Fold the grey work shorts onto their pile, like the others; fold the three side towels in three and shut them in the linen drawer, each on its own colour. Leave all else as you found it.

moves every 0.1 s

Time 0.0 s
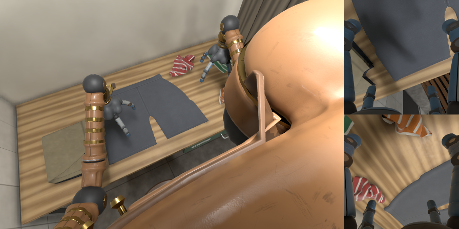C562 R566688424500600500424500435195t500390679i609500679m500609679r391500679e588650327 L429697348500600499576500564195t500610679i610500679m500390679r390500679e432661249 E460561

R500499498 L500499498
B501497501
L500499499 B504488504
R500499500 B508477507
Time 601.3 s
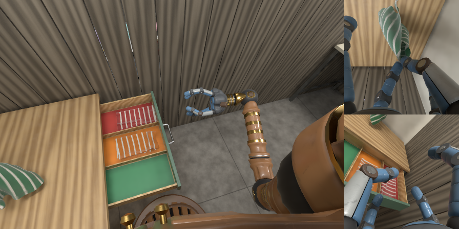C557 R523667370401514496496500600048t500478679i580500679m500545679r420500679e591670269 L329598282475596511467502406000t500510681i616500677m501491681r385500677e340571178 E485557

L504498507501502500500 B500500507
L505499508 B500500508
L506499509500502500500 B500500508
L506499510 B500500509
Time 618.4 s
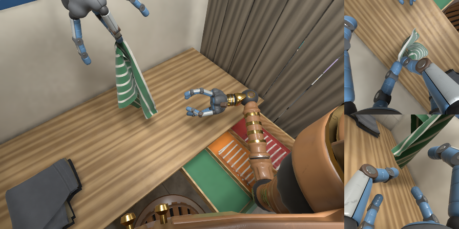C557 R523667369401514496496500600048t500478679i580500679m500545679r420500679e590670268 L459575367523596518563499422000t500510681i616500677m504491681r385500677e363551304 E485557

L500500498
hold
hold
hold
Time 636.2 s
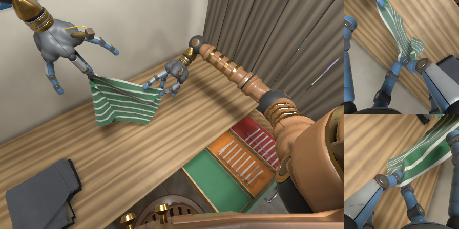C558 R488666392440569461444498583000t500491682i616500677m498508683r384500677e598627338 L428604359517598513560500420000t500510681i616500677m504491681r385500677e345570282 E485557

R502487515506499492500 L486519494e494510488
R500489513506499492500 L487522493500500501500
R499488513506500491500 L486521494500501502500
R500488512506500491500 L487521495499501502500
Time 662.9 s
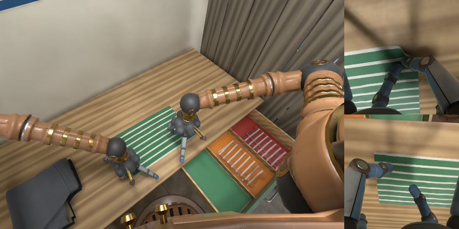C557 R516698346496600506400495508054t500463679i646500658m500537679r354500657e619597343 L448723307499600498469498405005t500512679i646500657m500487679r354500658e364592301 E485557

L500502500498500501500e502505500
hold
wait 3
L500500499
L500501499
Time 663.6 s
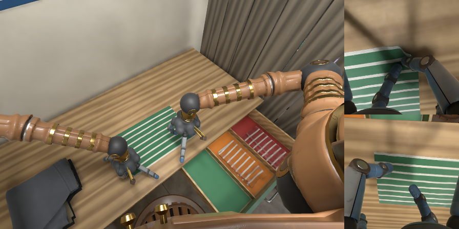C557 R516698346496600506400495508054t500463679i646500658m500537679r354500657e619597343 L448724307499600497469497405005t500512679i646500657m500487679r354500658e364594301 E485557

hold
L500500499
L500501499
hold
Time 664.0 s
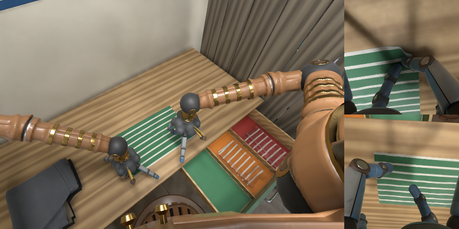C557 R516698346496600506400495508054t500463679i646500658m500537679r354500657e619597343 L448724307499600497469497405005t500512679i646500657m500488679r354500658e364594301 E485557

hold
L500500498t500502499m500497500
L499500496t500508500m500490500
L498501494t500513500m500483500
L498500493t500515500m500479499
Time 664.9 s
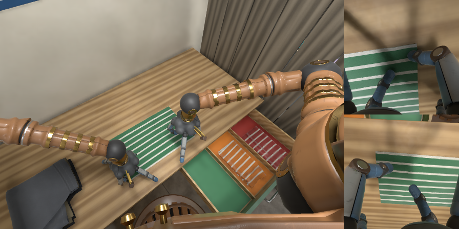C557 R516698346496600506400495508054t500463679i646500658m500537679r354500657e619597343 L447725304499600497469497405045t500531678i646500657m500466678r354500658e363595299 E485557

L499501496t500493498i495500504m500505498r505500504
Lt500491497i493500506m500508497r507500506
Lt500493497i492500506m500508497r508500506
Li492500506r508500506
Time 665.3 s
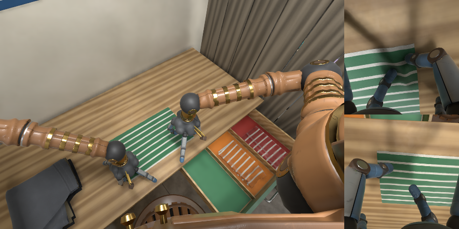C557 R516698346496600506400495508054t500463679i646500658m500537679r354500657e619597343 L447725303499600497469497405029t500522676i640500663m500473675r361500663e363595298 E485557

L500500499t500497499i492500506m500504499r508500506
L500501499t500498500i492500505r508500505
Li492500505r508500505
Li492500505r508500505
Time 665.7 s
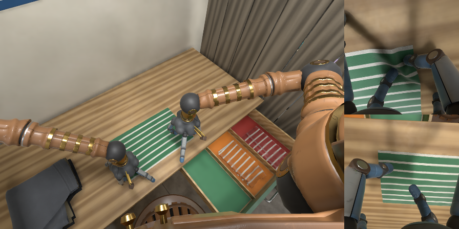C557 R516698346496600506400495508054t500463679i646500658m500537679r354500657e619597343 L447726303499600497469497405023t500519675i629500670m500476674r371500670e363596299 E485557

Lt500501501i492500505m500498501r508500505
Lt500502502i492500504m500496502r508500504
Lt500503502i499500501m500495503r501500500
Li505500497r494500497
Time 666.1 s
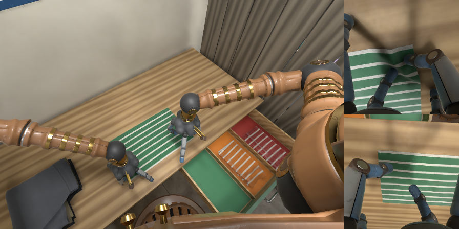C557 R516698346496600506400495508054t500463679i646500658m500537679r354500657e619597343 L447725303499600497469497405026t500520677i622500674m500474675r379500675e363596299 E485557

Li510500494m500496502r489500494
Lt500502501i510500493m500496502r489500494
Li509500494m500495502r491500494
L500500499i508500495r493500495
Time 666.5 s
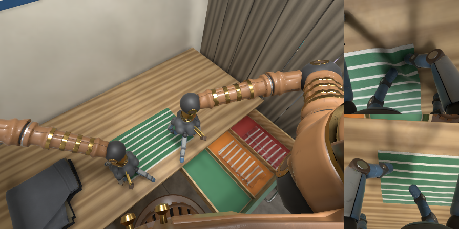C557 R516698346496600506400495508054t500463679i646500658m500537679r354500657e619597343 L447725303499600497469497405028t500522677i633500667m500474676r366500667e363595299 E485557

L500496499t500502501i507500496r494500495
L499492499i505500497m500496502
L499487499t500504501i507500494m500500501r492500493
L499483500t500507501m500501501
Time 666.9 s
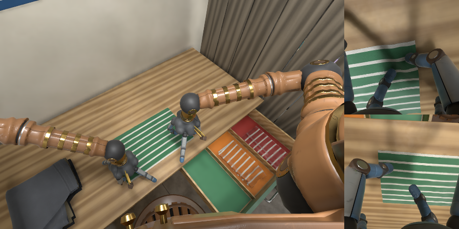C557 R516698346496600506400495508054t500463679i646500658m500537679r354500657e619597343 L447722303499600497469497405035t500524678i641500662m500469678r359500662e362593298 E485557

L498482502i505500496m500501501
L498484504t500503500i505500496
L498488504i503500497e500487504
L499492503
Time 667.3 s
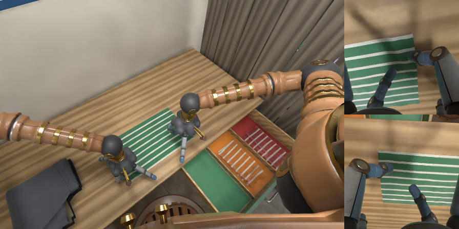C557 R516698346496600506400495508054t500463679i646500658m500537679r354500657e619597343 L446715305499600497469497405040t500530679i645500658m500470679r355500658e360588299 E485557

L500496501
Li503500497
hold
Li504500496
R499499498500499500500 L499498501500501500500t500504500m500496500
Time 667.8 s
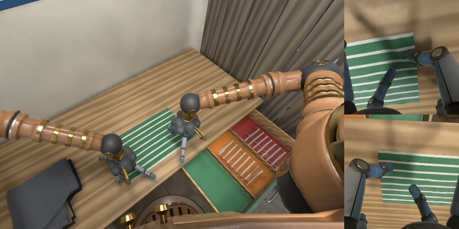C557 R516699346496600506400495508054t500463679i646500658m500537679r354500657e619597343 L446714305499600497469497405040t500530679i643500660m500470679r355500658e360587299 E485557

R496500496500497500500 L498493506500503500500t500507500m500493500
R491500493499495499500 L496487513501507500500
R486500489499493498500 L494480520502511499500
R482500487499491498500 L492477526502514499500e503463510
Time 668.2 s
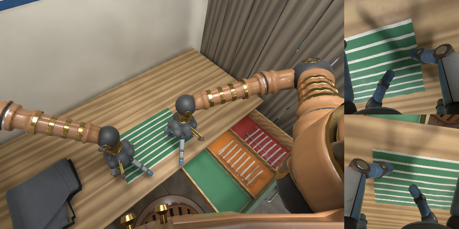C557 R512699343497600504400497499054t500463679i646500658m500537679r354500657e614597346 L443707313499600499457499410053t500536679i643500660m500464679r355500658e360579301 E485557

R478500485499490499500 L492481531501516499500e502471507
R476500483499490499500 L493486534501516499500e500486501
R476499481499490498500 L495490536501515500500e503490504
R477498480499490499500 L496493536500515500500e510486511
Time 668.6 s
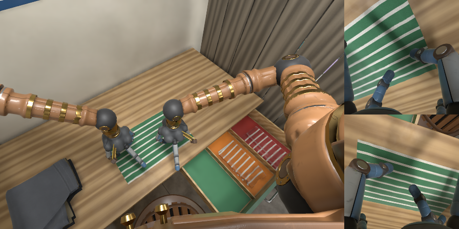C557 R501699335499600502401499483054t500463679i646500658m500537679r354500657e602599352 L441702329500600500436500423053t500537679i643500660m500463679r355500658e361569304 E485557

R477501480499490499500 L498496537500515500500e513486514
R476503481499490499500 L498496538501515500500e515489514
R472504479499490500500 L497498536501515500500e513493512
R469504478499490500500 L495500536501514500500e511502509
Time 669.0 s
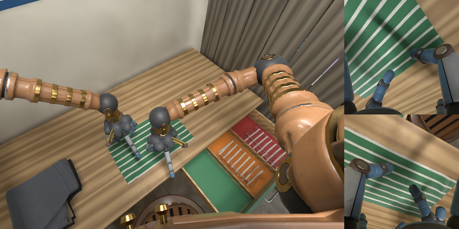C557 R489700326500600500405500468054t500463679i646500658m500537679r354500657e587601356 L439701345500600500419500441054t500537679i643500660m500463679r354500658e367563309 E485557

R469507479500490500500 L494506534500513500500e503519502
R471509481500491500500 L494509531500512500500e504523502
R478510485500494500500 L496511523501509500500
R486507491500496501500 L498508516501506500500
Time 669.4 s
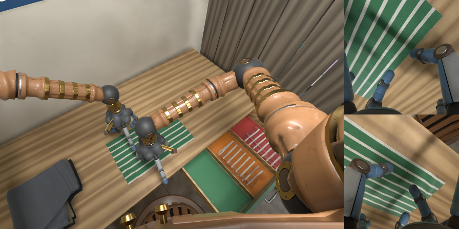C557 R479705319501600500410501457054t500463679i646500658m500537679r354500657e571607358 L438706358501600499411500455054t500537679i643500660m500463679r354500658e370571311 E485557

R495503495 L501504506
R500499498
R501499499 L501499499
hold
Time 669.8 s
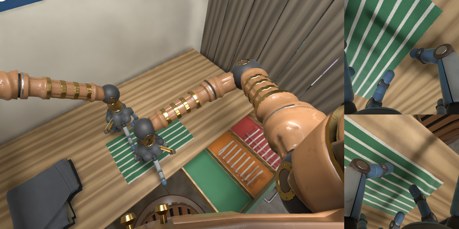C557 R477706319500600500410500456054t500463679i646500658m500537679r354500657e569608358 L437706360500600500410500456054t500537679i643500660m500463679r354500658e370572311 E485557

hold
hold
hold
R502499499
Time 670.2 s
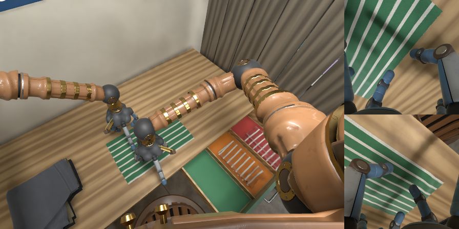C557 R477706319500600500410500456054t500463679i646500658m500537679r354500657e570608358 L437707360500600500410500456054t500537679i643500660m500463679r354500658e371572311 E485557

hold
R501500499
hold
hold
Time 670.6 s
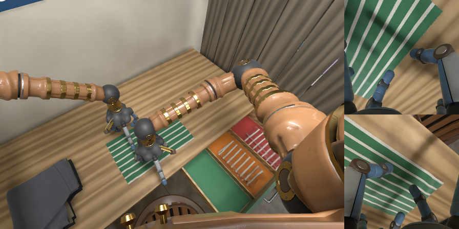C557 R477706319500600500410500456054t500463679i646500658m500537679r354500657e570608358 L437707360500600500410500456054t500537679i643500660m500463679r354500658e371572311 E485557

R499502497 L501502499
R497506495 L501505500
R493511493 L501510501501500501500
R490516492500499500500 L501515501
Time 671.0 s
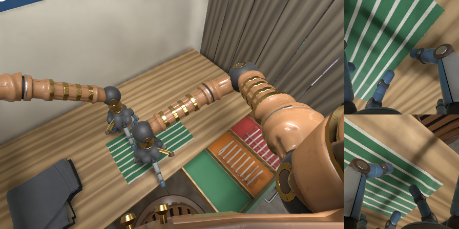C557 R475710317500600500410500456054t500463679i646500658m500537679r354500657e567610357 L438710360500600500410500456054t500537679i643500660m500463679r354500658e371575312 E485557

R491519492 L501519501
R494520493 L501520501
R497520493 L501521501e501529495
R499520495e493509497 L500522500e500531493
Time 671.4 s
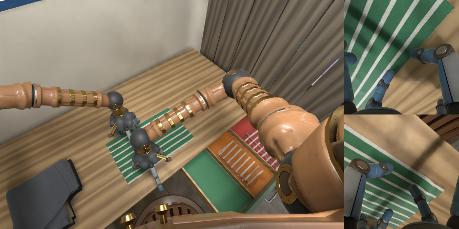C557 R472719314501600500411500455054t500463679i646500658m500537679r354500657e563616354 L438720361500600500410500456054t500537679i643500660m500463679r354500658e373583311 E485557

R499517496e494507498 L499519499
R499513498 L500513499
R500508498 L501506499
L501501499
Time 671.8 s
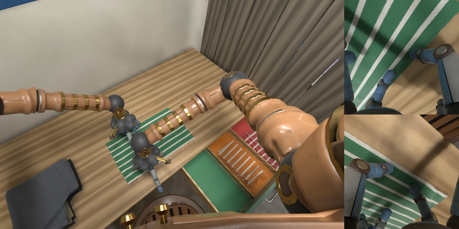C557 R472723313500600500411500455054t500463679i646500658m500537679r354500657e561618353 L437724361500600501410500456054t500537679i643500660m500463679r354500658e374589310 E485557

L501499499
hold
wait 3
L502499500
hold
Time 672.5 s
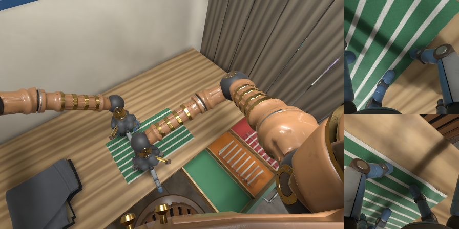C557 R472723313500600500411500455054t500463679i646500658m500537679r354500657e561618353 L438724361500600501410500456053t500537679i643500660m500463679r354500658e374589310 E485557

L501499499
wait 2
R501500499
R501501499 L501500499
L501501499
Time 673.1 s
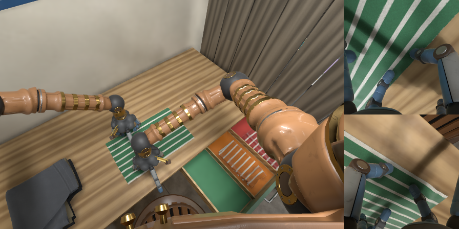C557 R472724313500600500411500455054t500463679i646500658m500537679r354500657e561618353 L438724361500600501410500456053t500537679i643500660m500464679r354500658e374589310 E485557

R501501500 L501501499
R501502500 L500502499
R500502499
R500501499
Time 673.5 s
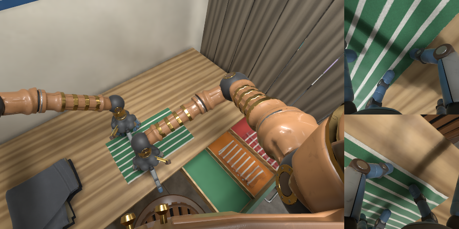C557 R472725313500600500411500455053t500463679i646500658m500536679r354500657e561618353 L438725361500600501410500456053t500536678i643500660m500464679r354500658e374589310 E485557

Lm500499500
hold
Lt500501501
hold
Rm500501501 Lm499499501
R501501499
hold
R501502499
hold
L500501499t500502501
Rm500502501
hold
Rt500500499
hold
R501501500 Lm500498501
R501501500t500503500m500497500 Lt500497500i503500497m500503500
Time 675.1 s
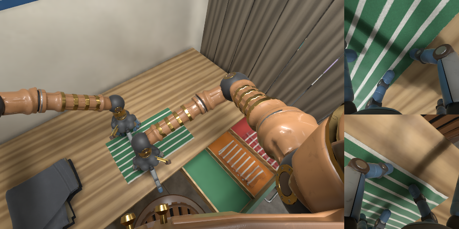C557 R472725314500600500411500455053t500463678i646500658m500536679r354500657e561618353 L438724361500600501410500456053t500536679i643500660m500463679r354500658e374589311 E485557

Rm500496500 Lt500495500m500504500
R501502499t500503501m500496500 Lt500495500m500505500
Rt500504501m500496501 Lt500495500m500505500
Rm500496501 L501502499t500495500m500504500
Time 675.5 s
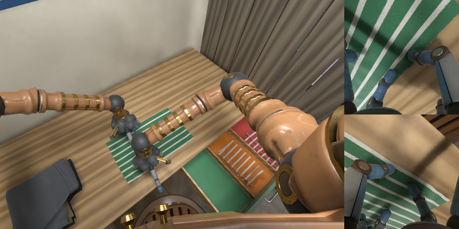C557 R472725314500600500411500455045t500467679i646500658m500532679r354500657e561618353 L437724361499600501410500456043t500531679i642500661m500468679r354500658e374589310 E485557

Rt500505500m500496500 Lt500495500m500505500
Rt500506500m500495500 Lt500496500m500504500
R501501499t500505500m500495500 Lt500496500m500504500
Rt500505500 Lt500496500m500504500
